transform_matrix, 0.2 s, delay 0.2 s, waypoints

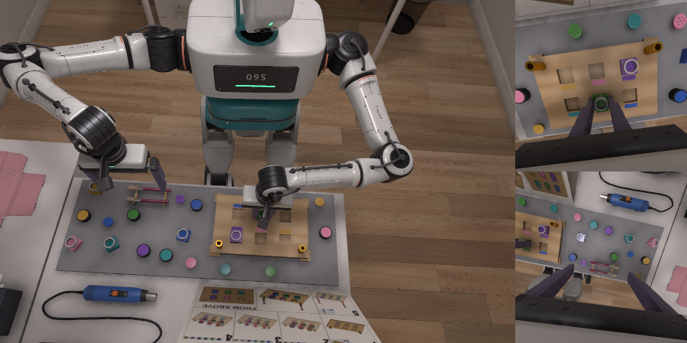R 375 -299 220, 0 0 -100, 0 -100 0, 128. L 392 29 45, -3 -3 -100, -6 -100 3, 33. Base. Camera 706 -34 989, -43 5 -90, 2 100 5
right matrix: 1.000 0.000 0.000 0.375 0.000 -1.000 0.000 -0.299 0.000 0.000 -1.000 0.220; gripper: 0.128
left matrix: 0.998 -0.062 -0.032 0.392 -0.063 -0.998 -0.029 0.029 -0.030 0.031 -0.999 0.045; gripper: 0.033
base: 0.000 0.000 0.000

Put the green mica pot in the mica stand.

right matrix: 1.000 0.000 0.000 0.375 0.000 -1.000 0.000 -0.298 0.000 0.000 -1.000 0.220
left matrix: 0.998 -0.062 -0.010 0.391 -0.062 -0.998 -0.007 0.027 -0.009 0.007 -1.000 0.039; gripper: 0.024
